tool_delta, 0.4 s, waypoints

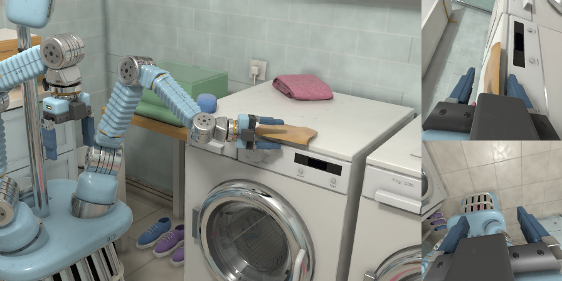R -311 453 1083, 0 100 0, -61 0 -80, 94. L 213 531 1409, 100 7 5, -7 99 -8, 63. Camera 545, 1 37 93, 100 -3 0

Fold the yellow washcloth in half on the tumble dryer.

R500500500 L500499501501500500460
